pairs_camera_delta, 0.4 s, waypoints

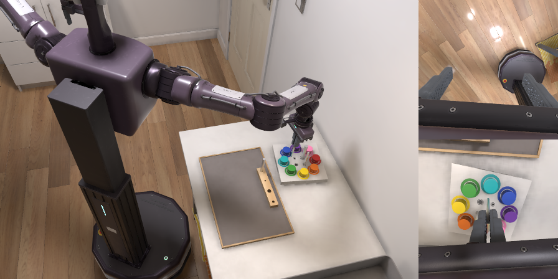R 344 14 1487, -2 64 77, -36 -72 59, 5. L -570 -509 1653, -2 64 77, 92 30 -23, 110. Base. Camera 1302, 2 -64 -77

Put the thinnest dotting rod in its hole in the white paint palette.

R: position x=+23 y=+2 z=+33 rotation rx=-0.1 ry=+0.2 rz=-0.2 grip=-5 | L: position x=+0 y=+0 z=+0 | base forward=+0 left=+0 turn_left=+0.0
